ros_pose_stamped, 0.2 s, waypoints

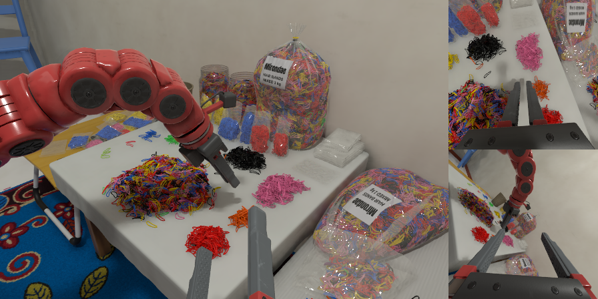R 507 -191 181, 77 63 7, 37 -53 76, 80. L 709 -11 69, 48 -13 -87, -18 -98 5, 13. Camera 326 -356 440, 63 59 -51, 68 -73 -1
right_pose: {position: {x: 0.5066, y: -0.1912, z: 0.1809}, orientation: {x: 0.487, y: 0.479, z: 0.727, w: 0.067}}
right_gripper: {position: 0.0800}
left_pose: {position: {x: 0.7091, y: -0.0110, z: 0.0687}, orientation: {x: 0.963, y: -0.081, z: 0.251, w: 0.045}}
left_gripper: {position: 0.0127}

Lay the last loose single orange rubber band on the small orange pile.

right_pose: {position: {x: 0.5066, y: -0.1911, z: 0.1809}, orientation: {x: 0.487, y: 0.479, z: 0.727, w: 0.067}}
left_pose: {position: {x: 0.7533, y: 0.0425, z: 0.0697}, orientation: {x: 0.961, y: 0.018, z: 0.270, w: 0.061}}
